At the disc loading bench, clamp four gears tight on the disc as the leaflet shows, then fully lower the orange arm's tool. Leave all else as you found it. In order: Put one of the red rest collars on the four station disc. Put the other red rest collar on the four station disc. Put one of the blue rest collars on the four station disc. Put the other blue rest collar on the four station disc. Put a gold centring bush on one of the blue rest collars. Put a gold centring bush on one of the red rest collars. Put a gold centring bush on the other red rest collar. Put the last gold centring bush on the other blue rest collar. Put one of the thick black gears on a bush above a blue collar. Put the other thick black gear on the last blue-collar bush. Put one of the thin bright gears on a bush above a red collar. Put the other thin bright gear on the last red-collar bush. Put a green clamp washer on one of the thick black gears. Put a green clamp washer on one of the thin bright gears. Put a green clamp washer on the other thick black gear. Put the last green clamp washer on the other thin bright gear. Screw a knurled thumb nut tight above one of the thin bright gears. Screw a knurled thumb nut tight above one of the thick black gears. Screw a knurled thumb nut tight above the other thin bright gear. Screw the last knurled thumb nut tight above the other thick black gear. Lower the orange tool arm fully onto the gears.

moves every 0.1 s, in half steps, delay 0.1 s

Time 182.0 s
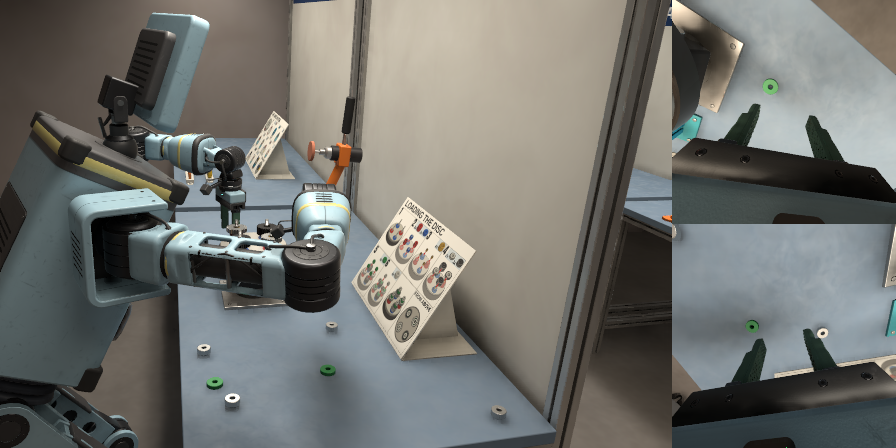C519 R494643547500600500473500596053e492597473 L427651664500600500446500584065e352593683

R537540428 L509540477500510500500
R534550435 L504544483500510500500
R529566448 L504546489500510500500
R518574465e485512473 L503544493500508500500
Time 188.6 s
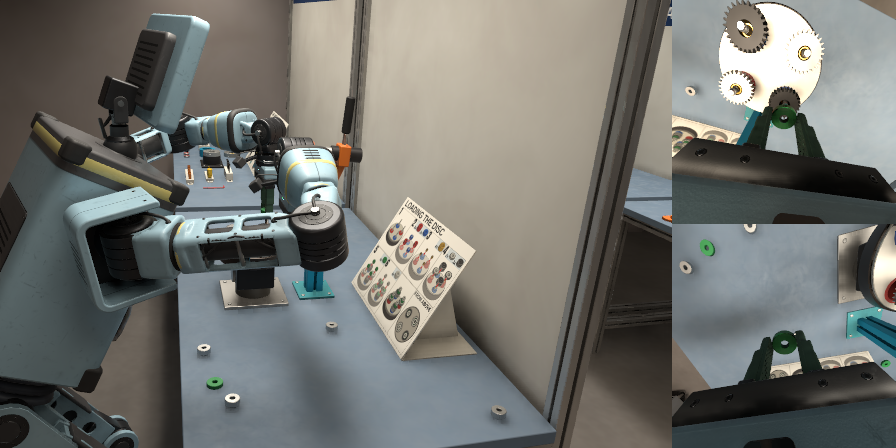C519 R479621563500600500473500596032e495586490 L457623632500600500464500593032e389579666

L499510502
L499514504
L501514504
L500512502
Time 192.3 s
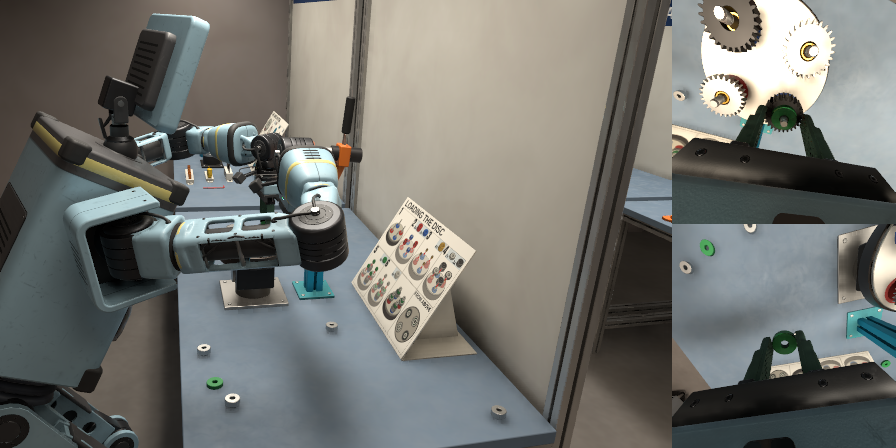C519 R479621563500600500473500596032e495586490 L457633633500600500464500593048e389584668

L497462507
L492448520
L484456545
L476474571
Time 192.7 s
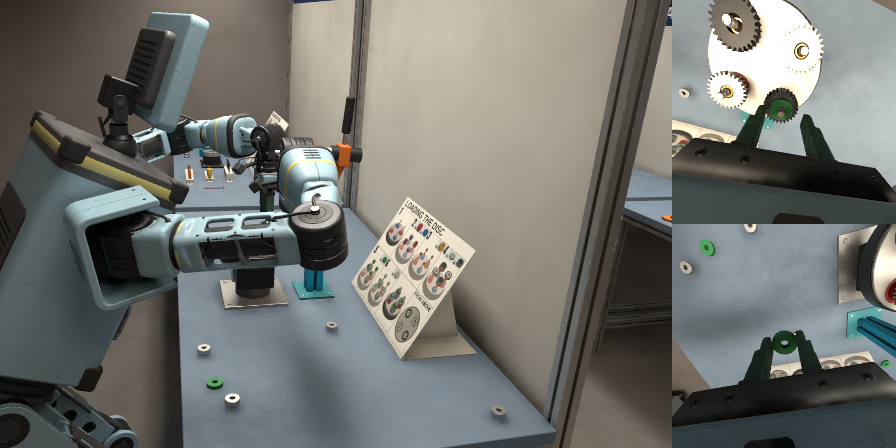C519 R479621563500600500473500596032e494586490 L456626635500600500464500593048e387580668

R497500505500502498500 L469494587500500500505
R495500514 L468502590
R493500522500500500500 L467508586500494500500
R492500529 L466512582500486500500e452504522
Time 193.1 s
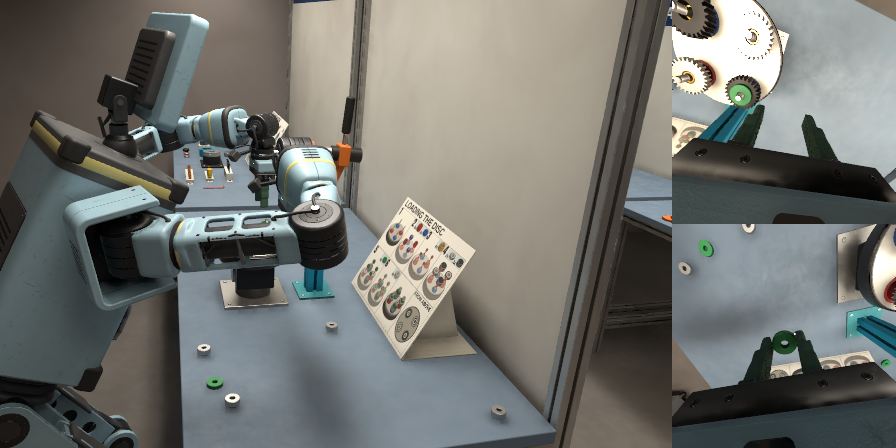C519 R478621564500600500474500597032e495585491 L451623652500600500464500593053e378581674

R488500536e502496534 L463516580500480502500
R485500541 L463518579500476500500
R482496545 L463522579500476500500
R482504545500500500500 L461536579500476502500
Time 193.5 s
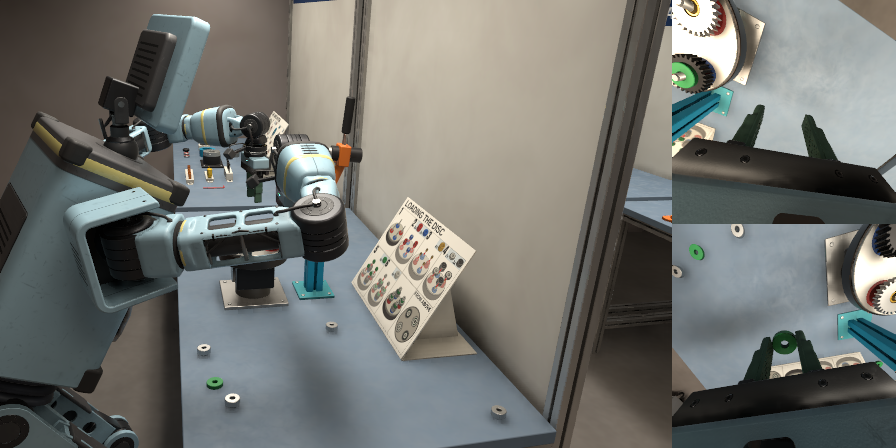C519 R476621571500600500474500596032e495584499 L443625669501600500452500588053e367582678

R484500547 L462532577500476500505
R484502545 L460530575500474500500
R482502545 L458528576500474500500
R484500545 L460530575500476500500
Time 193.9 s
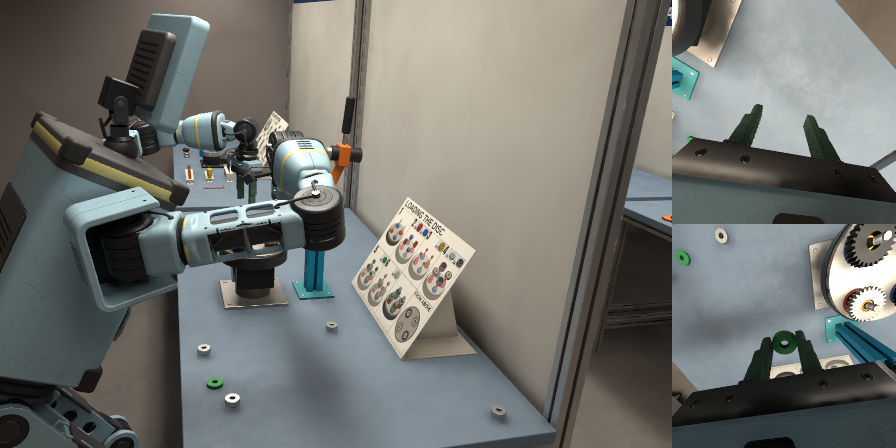C519 R472621581500600500474500596032e494584509 L435632686500600499437500577058e358587682

R484500545 L460534575502476500500
R484502545 L458534576502476500500
R484502545 L458532576500476500500
R484502545 L461532577500476500503
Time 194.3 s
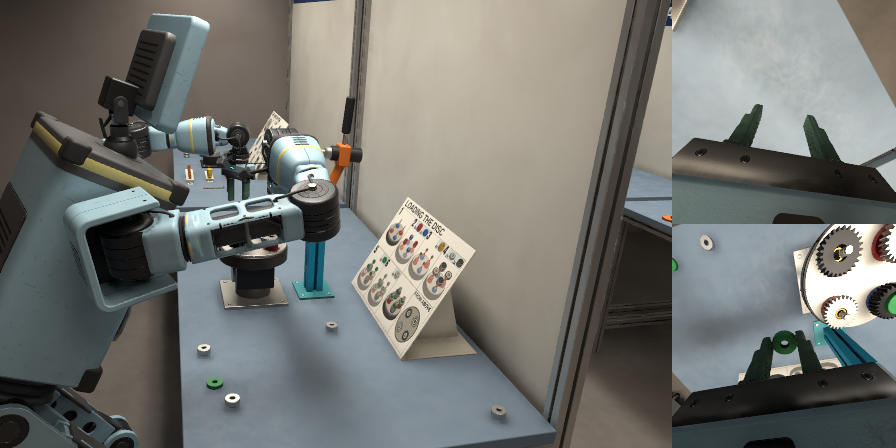C519 R469622591500600500474500596032e491584519 L426639702500600500424500565058e351591683

R486502544 L460532575500476502500
R486502544e482490539 L460530575500476502496
R488502544 L460532573500478500500
R488502546501500498500 L461538571502480500500
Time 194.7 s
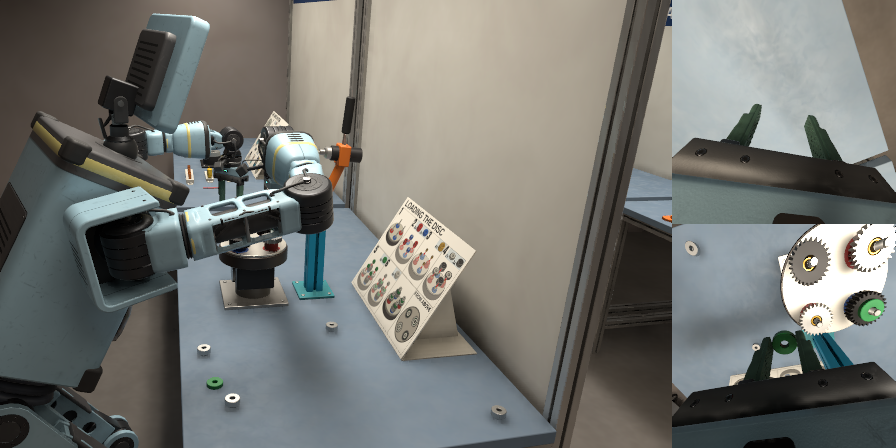C519 R466622601500600500474500596032e488583529 L417646719499600499413500550059e349594684

R489502542 L469546559502486500500
R490502537 L481552541
R492502529 L491550523
R494502520 L496540509
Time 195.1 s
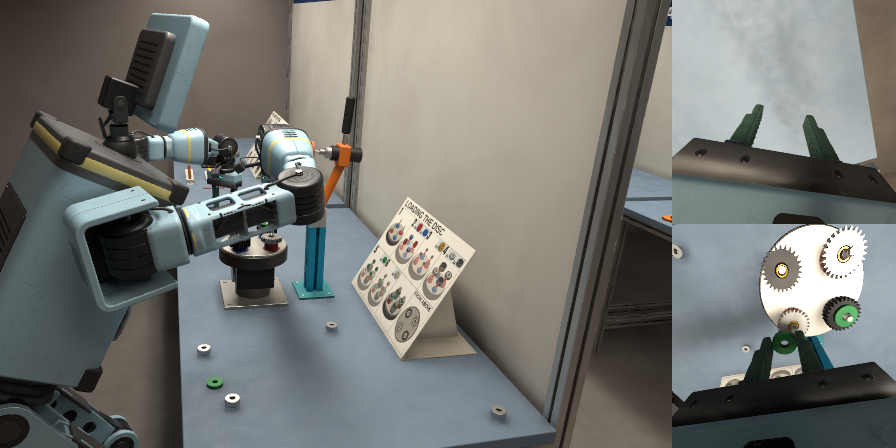C519 R463623610501600500474500596032e484582537 L411656732500600499409500540057e351598684

R496500511 L500524502
L500510498
hold
L500500500
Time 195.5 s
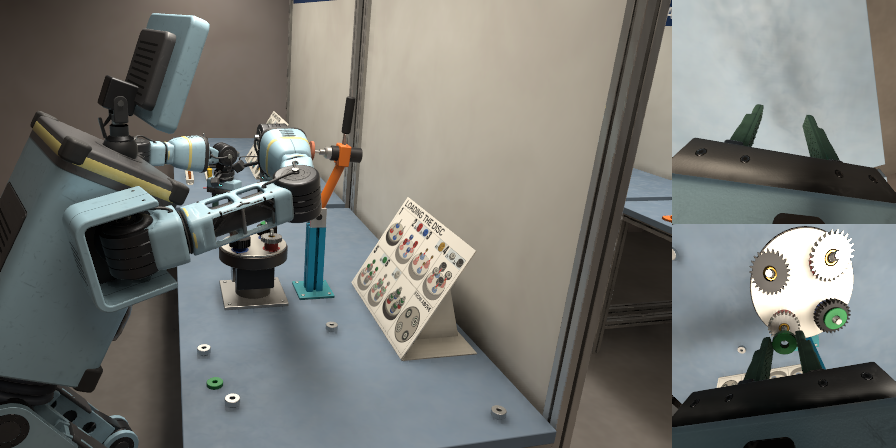C519 R463623613501600501474500596032e482582539 L410662733500600499409500541057e351600684

hold
R500502500
R498506499
R496512499
R496514499
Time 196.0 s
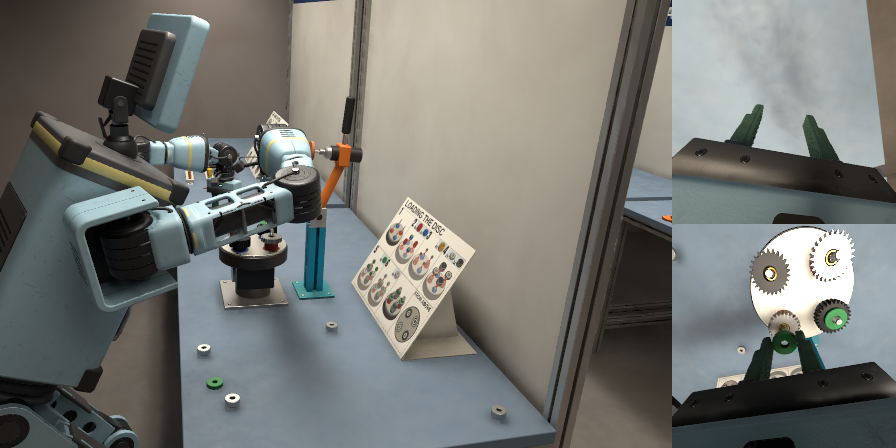C519 R462623613501600501474500596032e482582539 L410662733500600500409500541057e351601684

R498512499
R498510499
hold
hold
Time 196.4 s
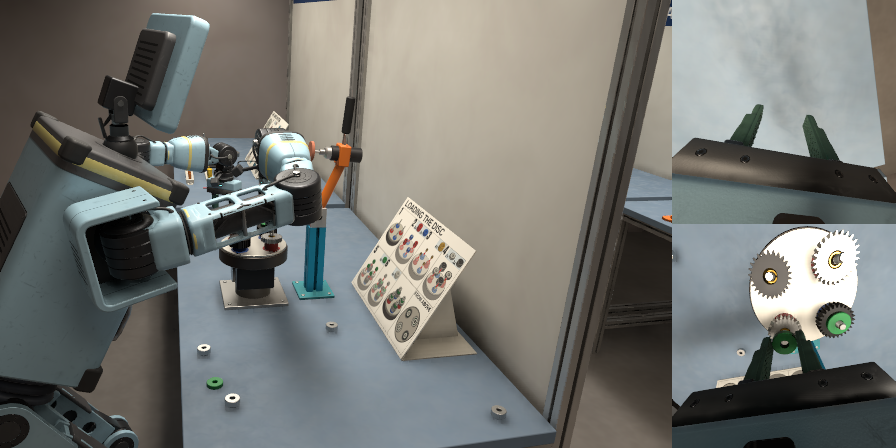C519 R462626613501600501474500596032e483584539 L410662733500600500409500541057e351601684

R500500500
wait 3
R500500502
R503502503
R502506501
R500506500
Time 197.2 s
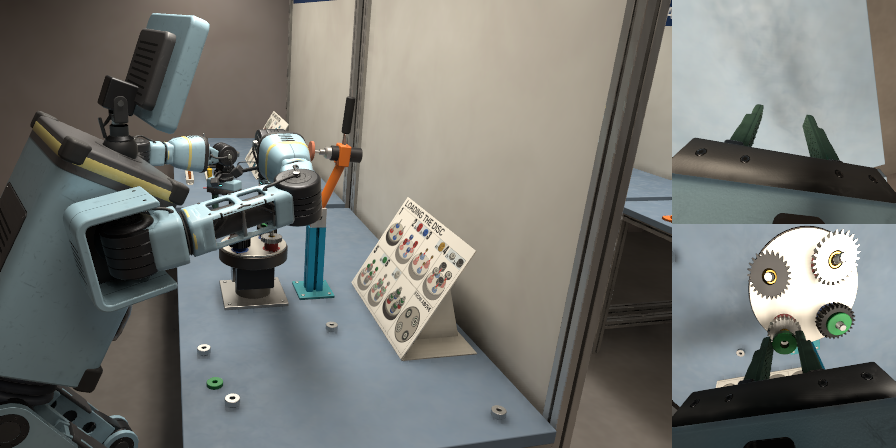C519 R462626613501600501474500596032e482584539 L410662733500600500409500541057e351600684

R500504500
R500504500
hold
R500504500
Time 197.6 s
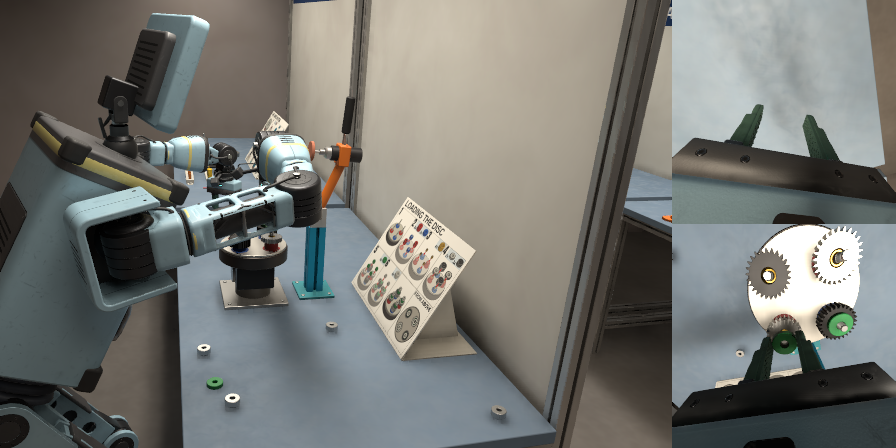C519 R462628613501600501474500596032e483584539 L410662733500600500409500541057e351600684

R500508500
R500510500
R500510500
R500508500
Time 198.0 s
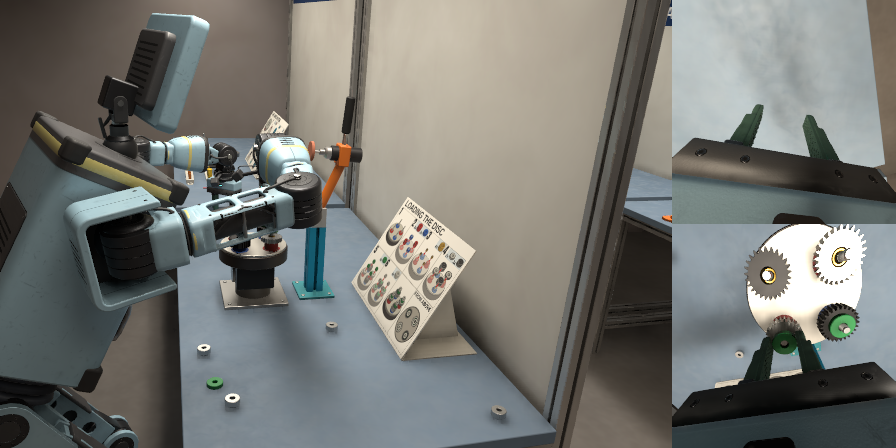C519 R462629613501600501474500596032e483585539 L410662733500600500409500541057e351601684

R500508498
R500508498
R500510500
R500508502
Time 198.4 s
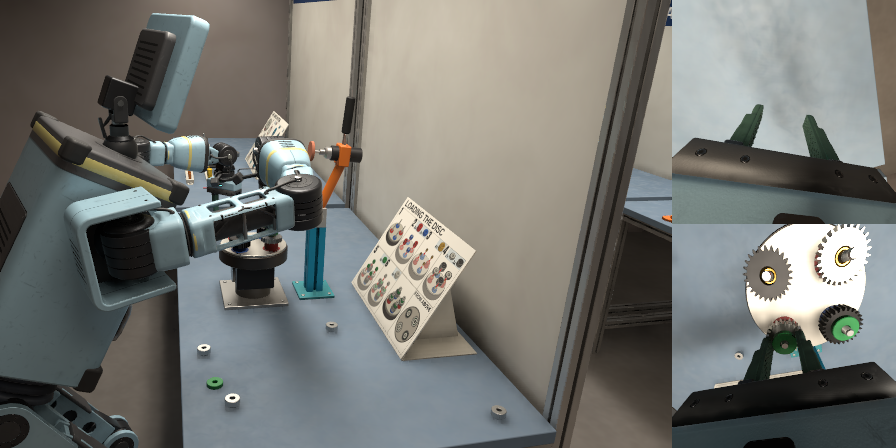C519 R462631613501600501474500596032e483586539 L410662733500600500409500541057e351601684

R500506502
hold
R500502500
R500502500
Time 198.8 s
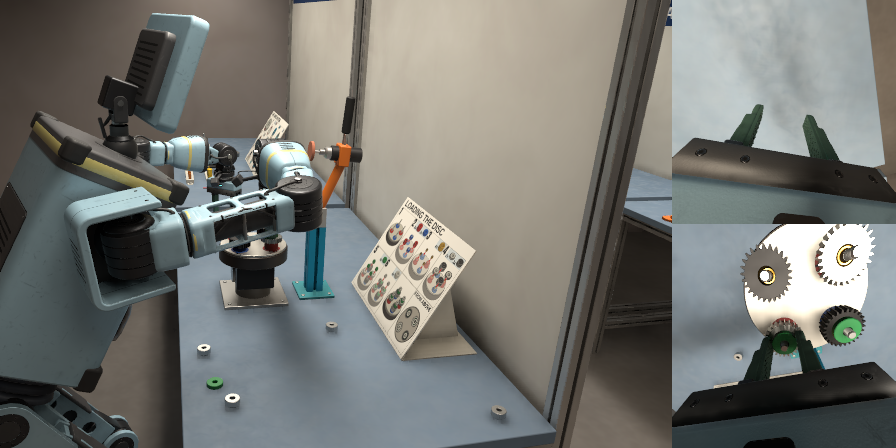C519 R462632613501600501474500596032e483587539 L410662733500600500409500541057e351600684

R500504500
hold
hold
R500500500
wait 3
R500500500500500500518
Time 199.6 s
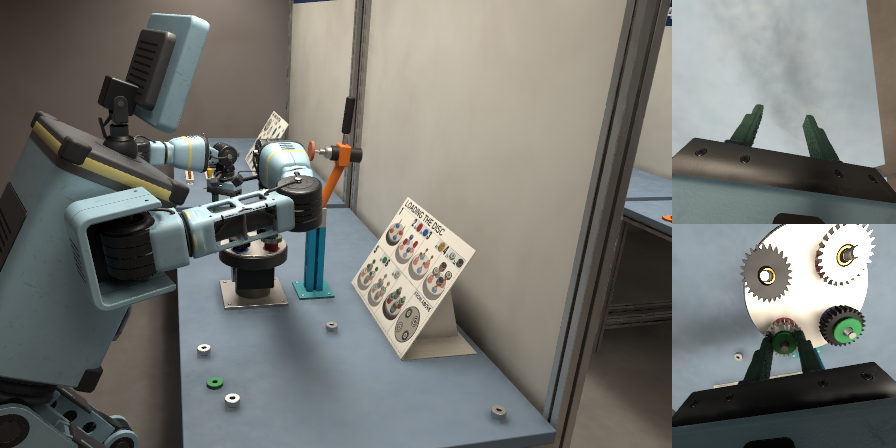C519 R462632613501600501474500596032e483587539 L410662733500600500409500541057e351601684

hold
hold
hold
R500496500
R500484500
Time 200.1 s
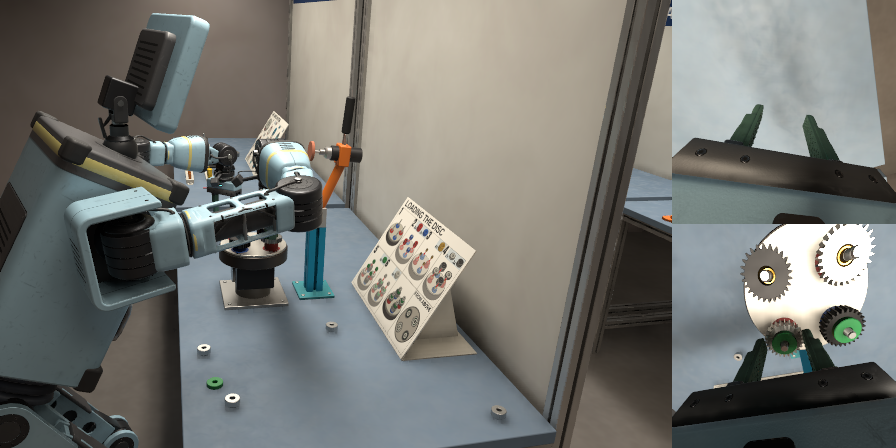C519 R462632613501600501474500596050e483587539 L410662733500600500409500541057e351600684

R502468491
R503456477
R504458454
R506476429498498500500
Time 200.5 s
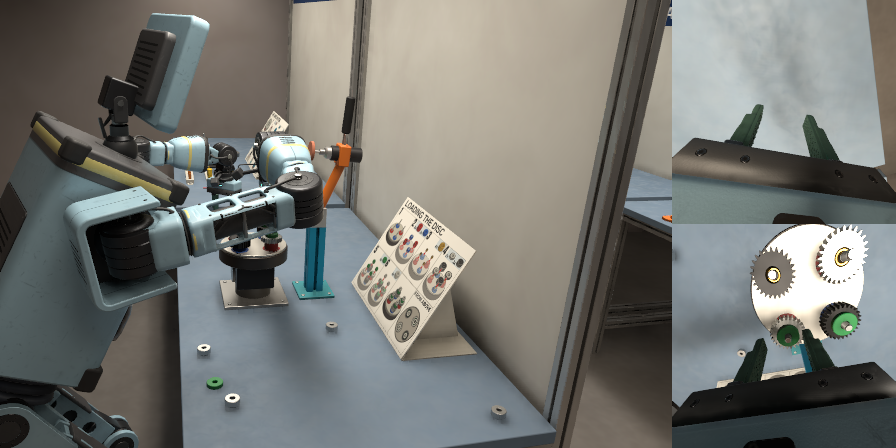C519 R462626611501600501474500596050e484584537 L410662733500600499409500541057e351600684

R509496414498494500500
R508510410499490502500
R506520412499486502500
R507532416498484500500
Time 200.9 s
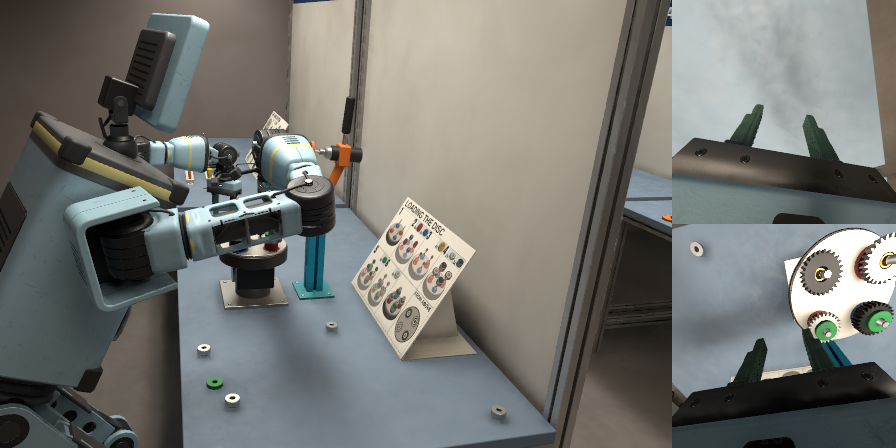C519 R463624594501600500470500595050e490584523 L410662733500600499409500541057e351601684

R506540421498486500504
R505548425499486502500e516526426
R506554429500486502500
R504558431498484500497
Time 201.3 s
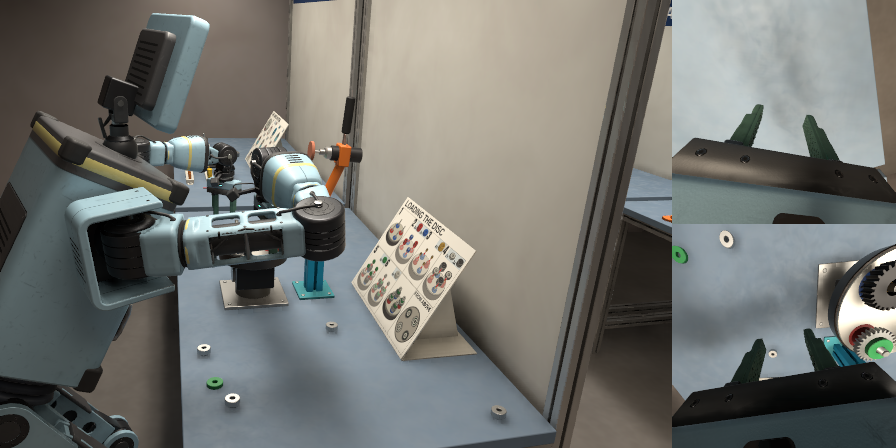C519 R465632576500600500459500591054e495590506 L410662733500600499409500541057e351601684

R504560431498484500500
R504562431498486500508
R504568431500488500500
R504574437500488500500
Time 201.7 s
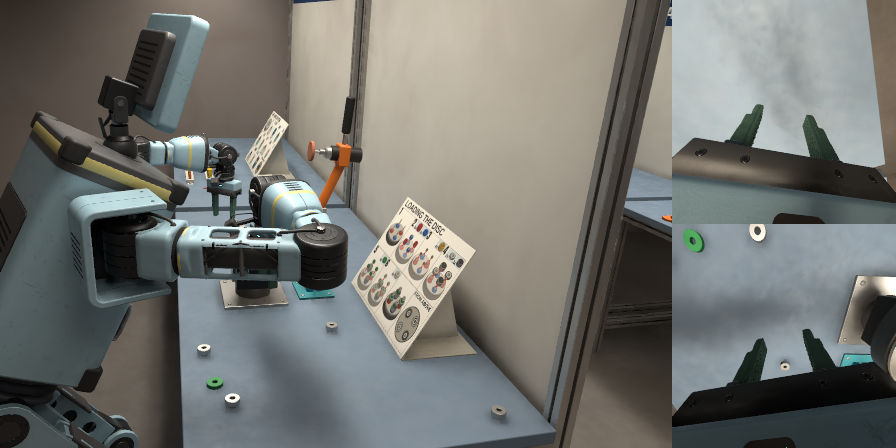C519 R465645561500600500449500586052e495597491 L410662733500600499409500541057e351600684

R503574452500490500500
R501566471e493524469
R501556487
R501542496
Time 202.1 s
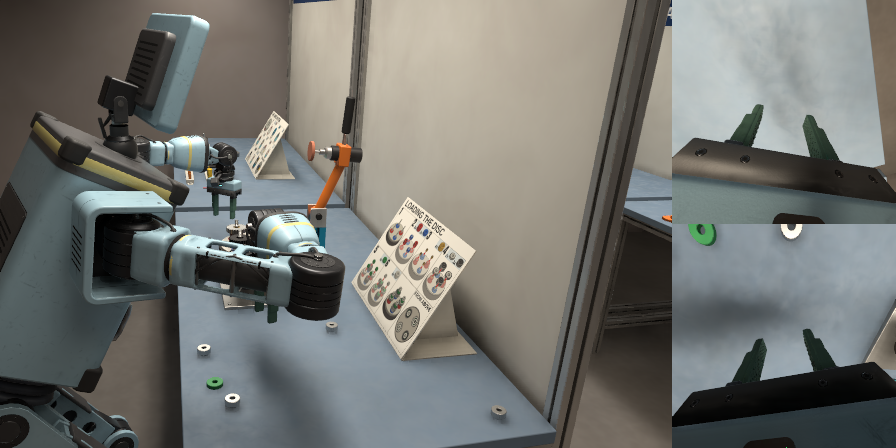C519 R466660551500600500444500583052e494605479 L410662733500600500409500541057e351601684

R500528500
R500514500
hold
hold
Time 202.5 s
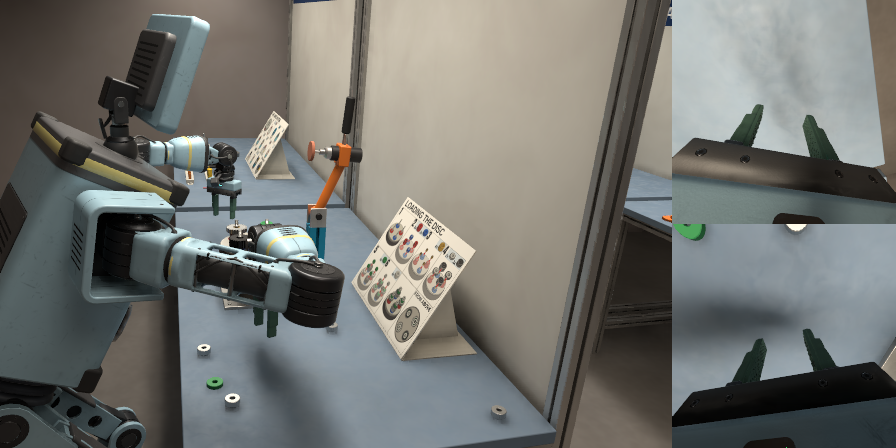C519 R466667550500600500444500583052e493608478 L410662733500600500409500541057e351601684

hold
B500501495
B501505486
B502509474
B503512462
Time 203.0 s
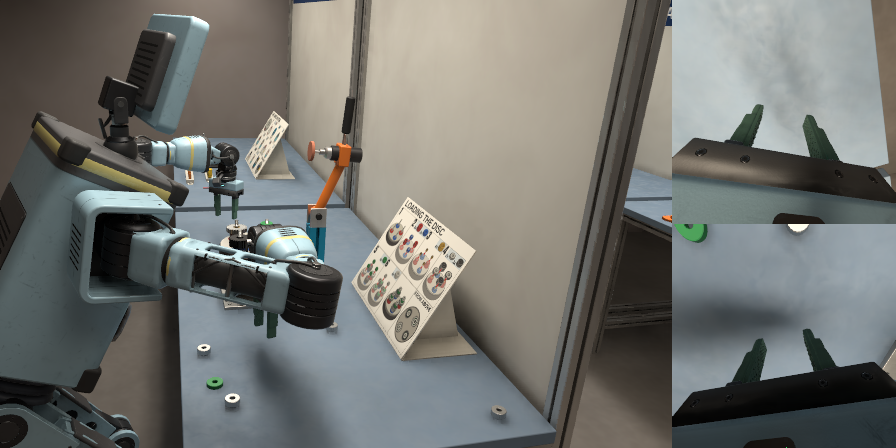C519 R466667549500600500445500584052e492608477 L413662732500600500409500542057e353601685

B503515451
B504518442
B505521435
B505523429
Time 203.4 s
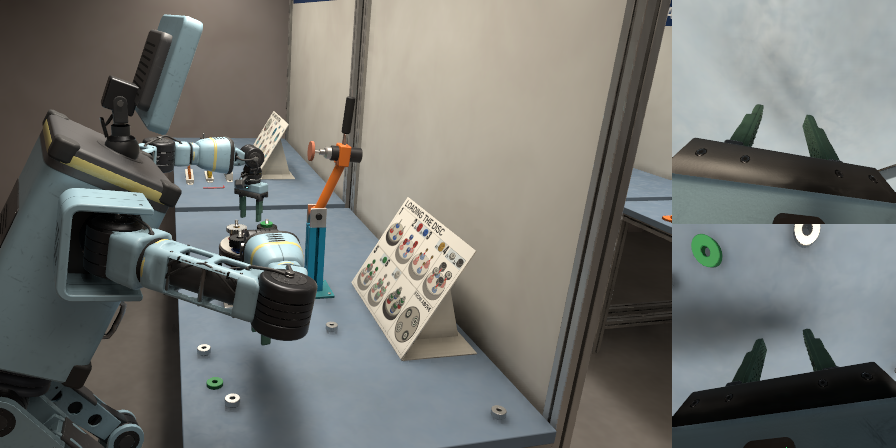C519 R464667540500600500458500591052e480608465 L437662729500600500416500555057e371601690

B505524425
B506524422
B506524422
B506524424
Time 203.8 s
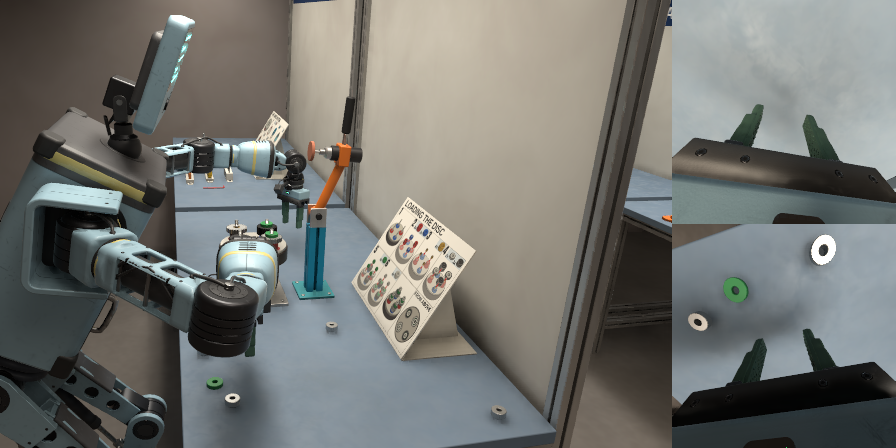C519 R458667528500600500479500598052e457608451 L474662718500600499430500572057e401601695

B506522428
B505520434
B504518441
B503516450
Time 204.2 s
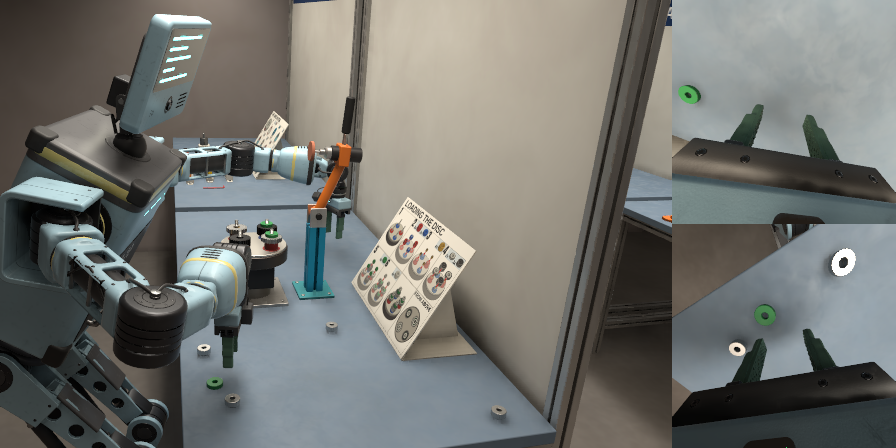C519 R451667517500600500500500600052e432608442 L508662699500600500448500585057e431601692

B503513460
B502509471
B501506483
hold
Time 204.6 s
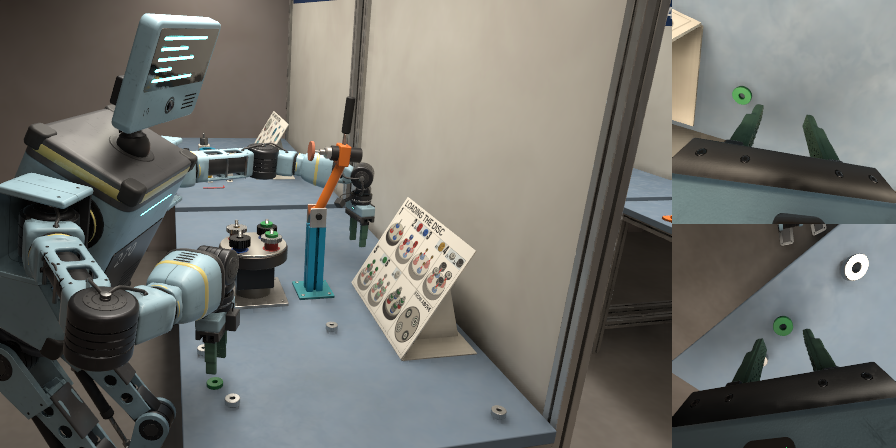C519 R445667512500600500513500599052e417608440 L525662685499600500459500591057e448601688

hold
hold
hold
hold
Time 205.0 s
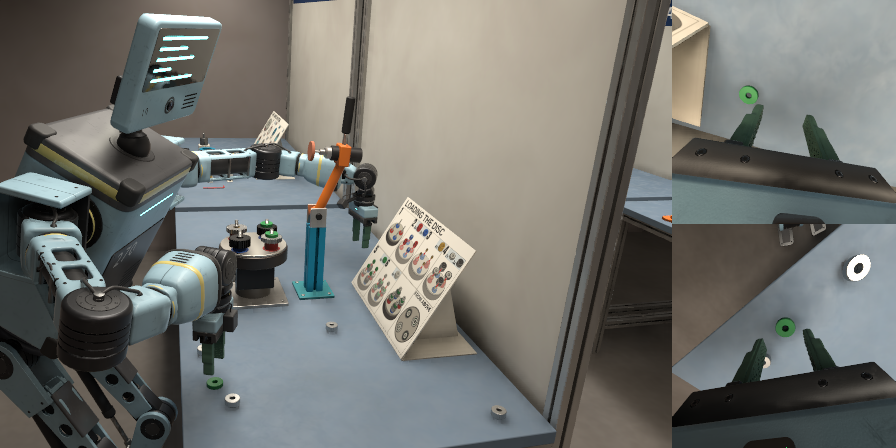C519 R445667511500600500514500599052e416608440 L526662684500600500460500592057e449601687

hold
R500504500500500500503 L503502495
R500508500 L507506488
R500512500500500500497 L512512481500502500500
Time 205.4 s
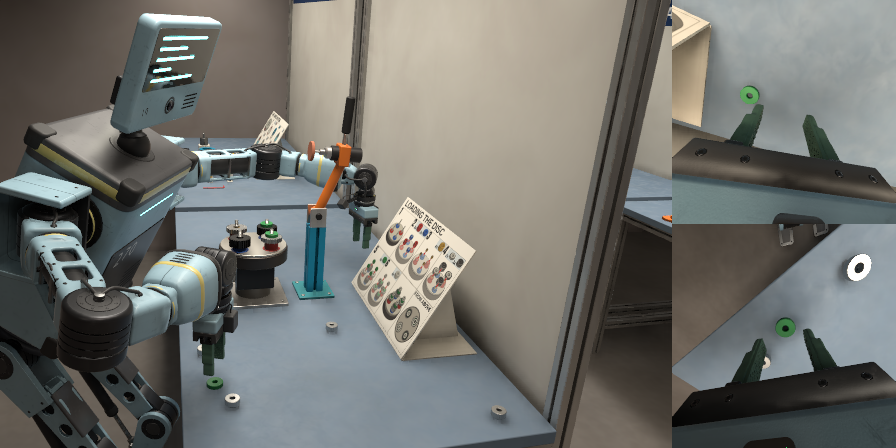C519 R445668511500600500514500599055e416608440 L526662683500600500460500592057e449601687

R500514502500500500493 L515514476500502500505
R499518502 L518516471500502500500
R499520502 L519520469
R499522502 L517524469502502500500
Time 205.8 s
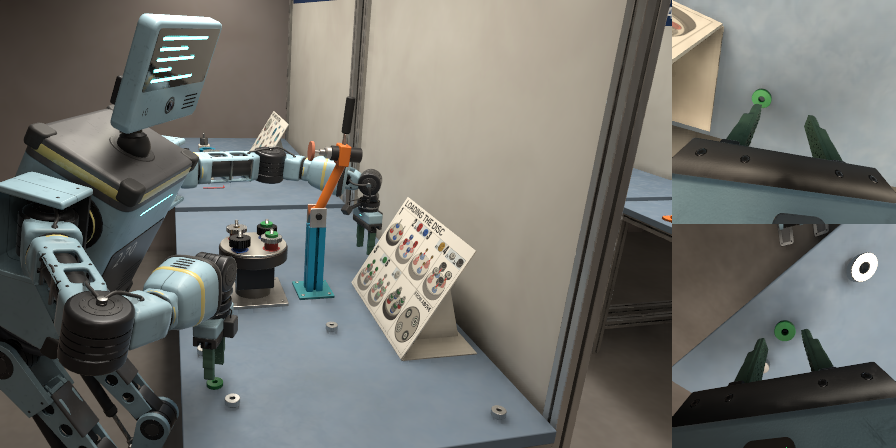C519 R444671512500600500514500599048e416610440 L530665678500600500461500592062e453602683

R499522502 L516528474
R498520500 L512534481
R498518500500500500497 L507538486500502500503
R500516500 L504536493
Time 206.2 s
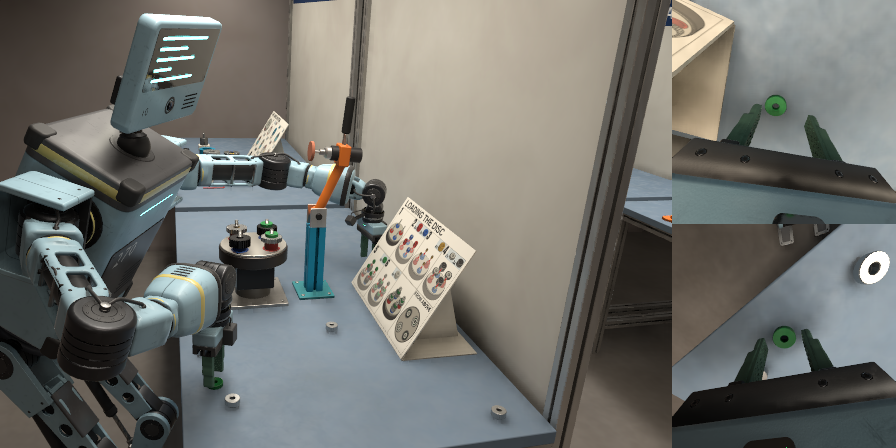C519 R444675512500600500514500599048e416612441 L533672673500600500462499592063e456605677

R500514500500500500507 L501530496500500500495
R500510500 L502522500
R500506500 L502516500
hold
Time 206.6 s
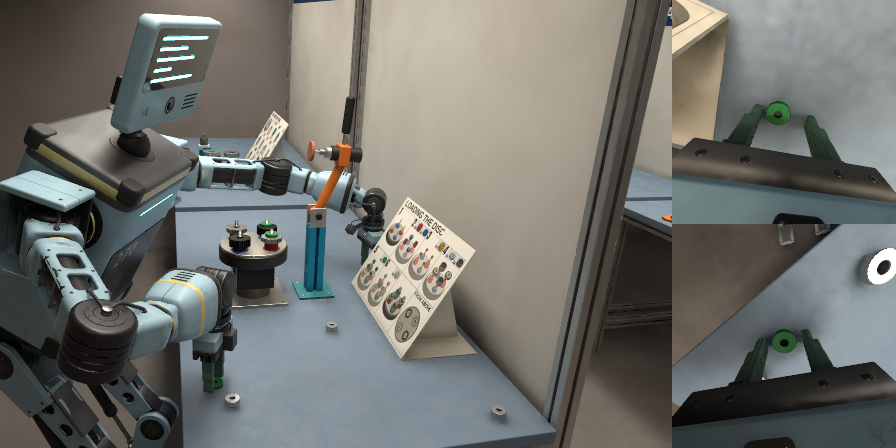C519 R444678512500600500514500599045e416614441 L533678672500600500462500593060e457608675

L500502500
R500500500500500500493 L500500500500500500491
hold
L500500500
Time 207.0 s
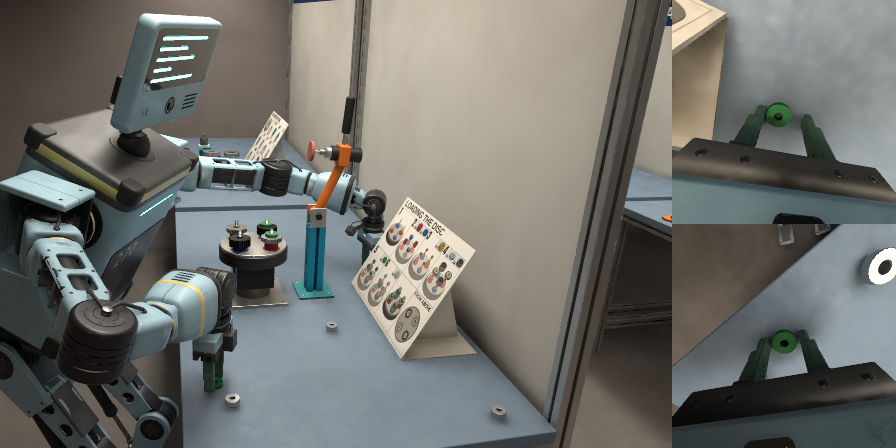C519 R444678512500600500514500599038e416614441 L533679672500600500462500593051e458609675

hold
R500500500500500500462 L500500500500500500460
L500500500500500498460
L500500500500500500464
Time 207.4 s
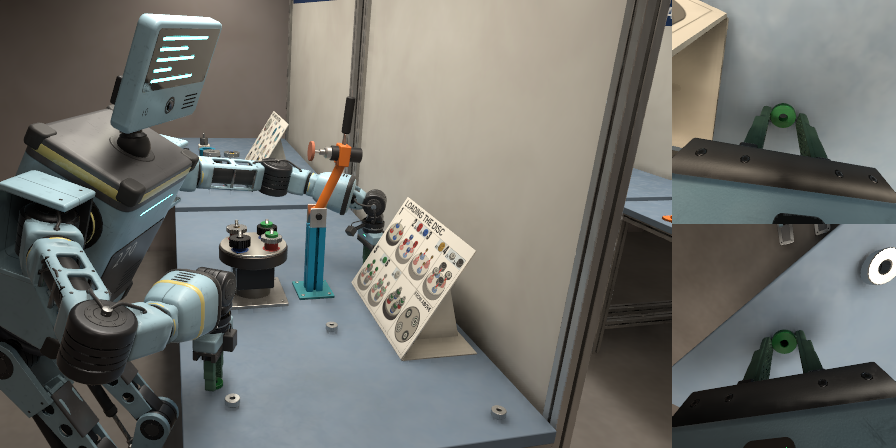C519 R444678512500600500514500599033e416614441 L533679672500600500462500593033e458609675

L500500500500500500500
hold
hold
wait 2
R500484500 L499486502
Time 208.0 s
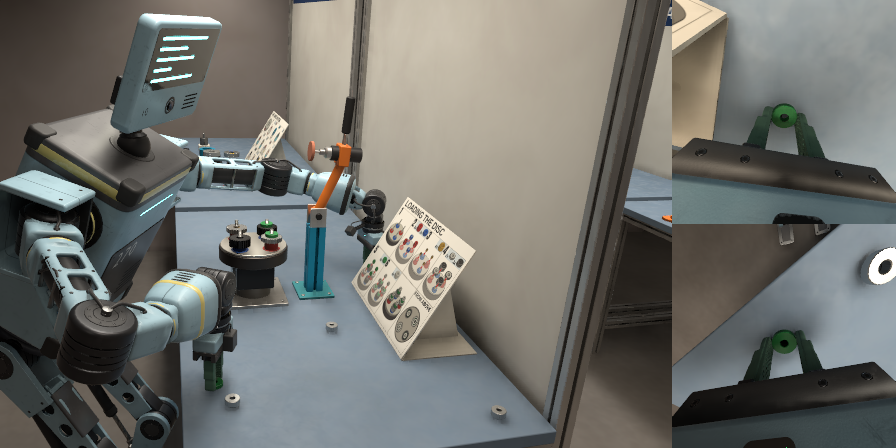C519 R444678512500600500514500599033e416614441 L533679672500600500462500593032e457609675

R502464500 L497468507
R502444500500502500500 L496450511
R502430501 L491440514
R508418508500504500500e514456505 L481428515
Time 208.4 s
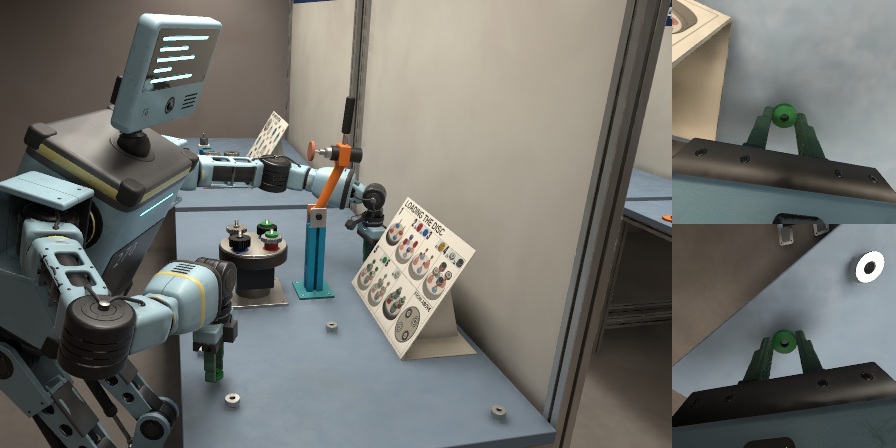C519 R444671512500600500515500599033e416611440 L533673673500600500462500593032e456606677

R514412515500504500500 L469422516
R521412528500504500500 L459424516
R528420539500504502500 L452430515499502502500
R539428551500506500500 L448434516
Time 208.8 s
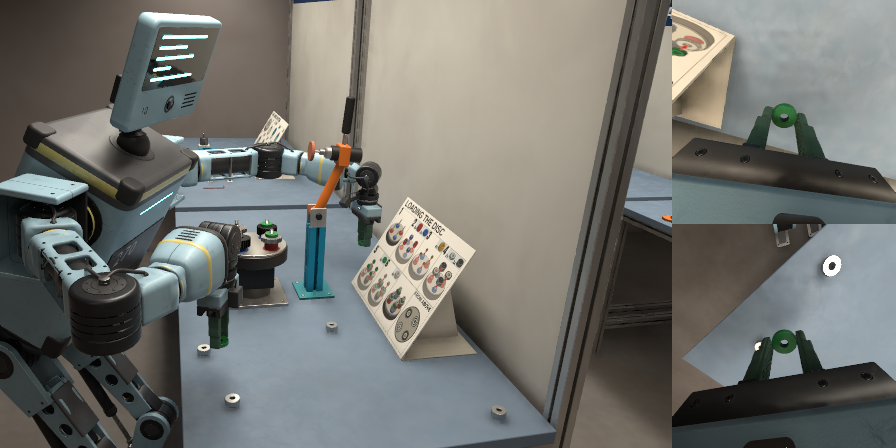C519 R447653515500600500517500598033e421602443 L527656676501600500462500593032e450599687

R547436559500506500500 L444436513
R548444563500504500500e556462563 L438438508
R550450564500504500500 L437440502e450480540
R552454564500504500500 L437444494
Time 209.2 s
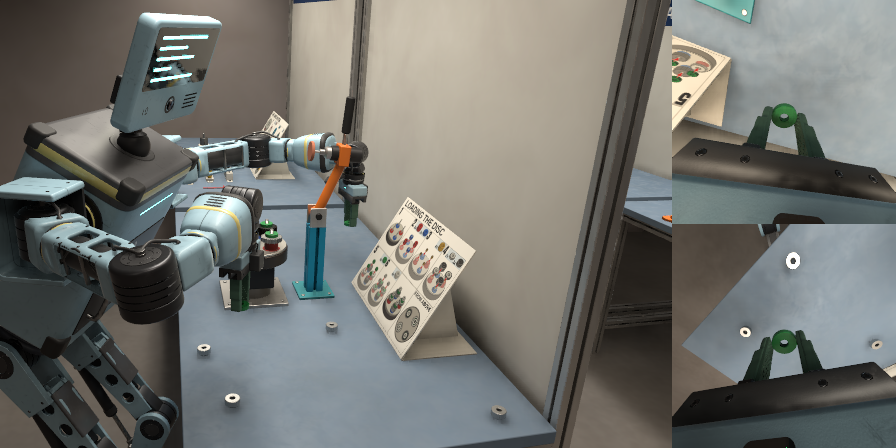C519 R457639527500600500521500598033e433594455 L515642679500600500463500593032e440594697

R554454565501504498500 L437444486
R554458565500504498500 L436450480500502502500
R554458563500504500500 L437450478
R548462555500504500500 L444456478
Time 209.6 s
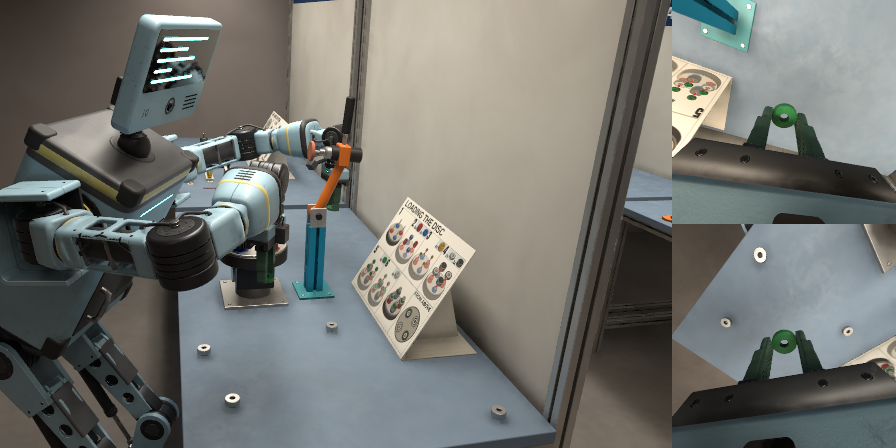C519 R468629541500600500524500597033e442588470 L501631677500600500463500593032e430591704

R539470542 L452464480
R530476532 L465474483
R522484522501500498500e504476526 L474482487
R511492512 L486490493
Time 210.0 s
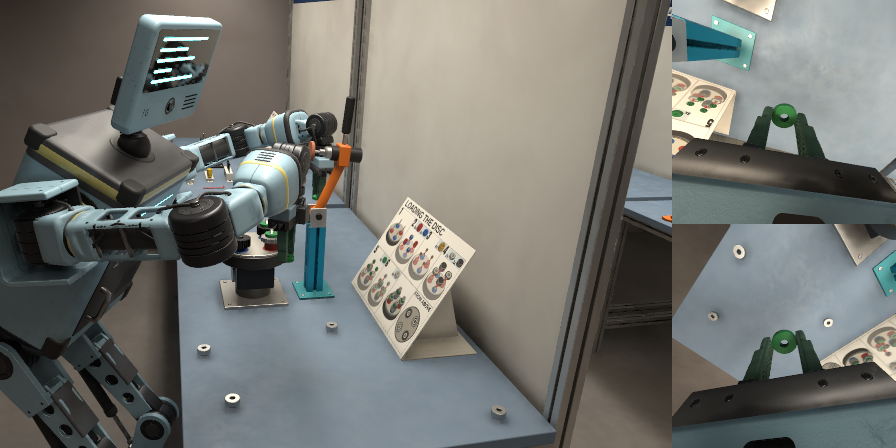C519 R477622551499600500526501597033e447584483 L490623673500600500464500593032e425591706

hold
hold
hold
B500500501
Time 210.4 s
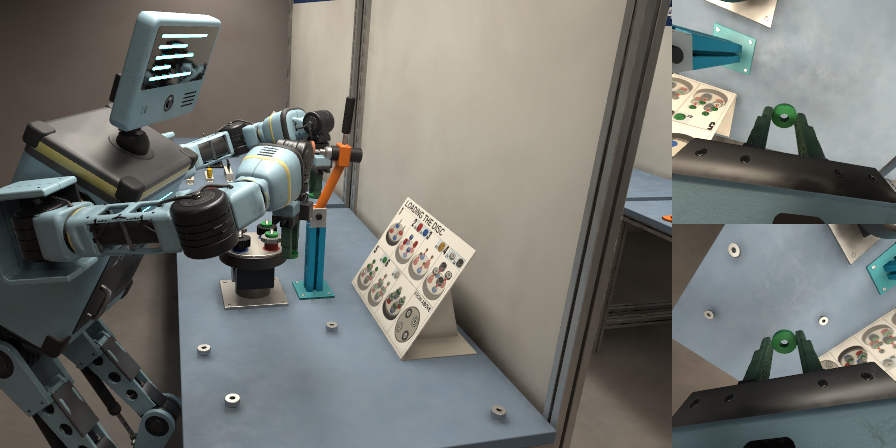C519 R478621553500600500526500597033e447581484 L488622672499600500464500593032e424589707

B497499508
B492499520
B486498535
B481497548
